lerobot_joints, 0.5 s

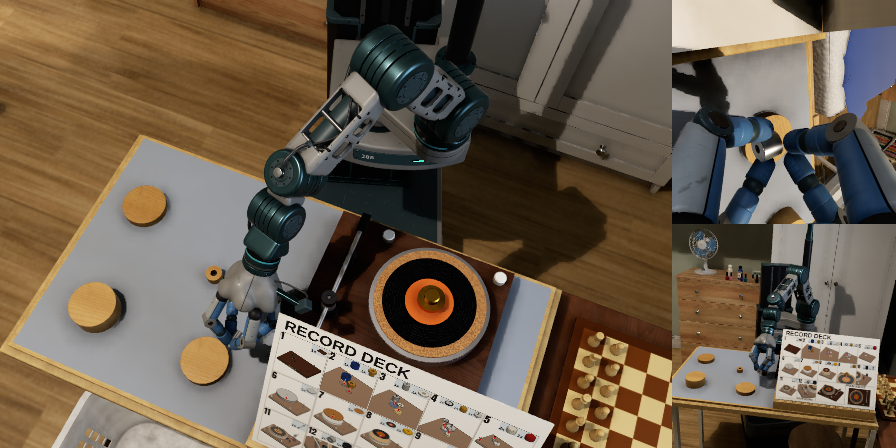R joints -46 94 29 103 -13 12 31, 596 -233 881, 55 -28 -79, 18 -88 43, 21, tips 0 -27 157, 13 0 151, 0 13 151, -26 0 157. Torso joints 527. Base. Camera 950 -46 2053, -45 -2 -89, -7 100 1
{"j1.pos": -45.9, "j2.pos": 93.5, "j3.pos": 28.9, "j4.pos": 102.9, "j5.pos": -12.9, "j6.pos": 11.9, "j7.pos": 31.2, "grip.pos": 13, "thumb_x.pos": 0.0, "thumb_y.pos": -26.8, "thumb_z.pos": 156.7, "index_x.pos": 12.6, "index_y.pos": 0.0, "index_z.pos": 151.4, "middle_x.pos": 0.0, "middle_y.pos": 13.3, "middle_z.pos": 151.2, "ring_x.pos": -26.0, "ring_y.pos": 0.0, "ring_z.pos": 156.6, "t1.pos": 526.7, "forward.pos": 0.0, "left.pos": 0.0, "turn_left.pos": 0.0}

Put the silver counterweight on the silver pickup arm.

{"j1.pos": -57.0, "j2.pos": 96.2, "j3.pos": 17.2, "j4.pos": 116.2, "j5.pos": -13.4, "j6.pos": 9.0, "j7.pos": 30.9, "grip.pos": 4, "thumb_x.pos": 0.0, "thumb_y.pos": -16.8, "thumb_z.pos": 152.8, "index_x.pos": 12.4, "index_y.pos": 0.0, "index_z.pos": 151.2, "middle_x.pos": 0.0, "middle_y.pos": 12.9, "middle_z.pos": 151.0, "ring_x.pos": -11.4, "ring_y.pos": 0.0, "ring_z.pos": 150.6, "t1.pos": 526.7, "forward.pos": 0.1, "left.pos": 0.0, "turn_left.pos": 0.0}
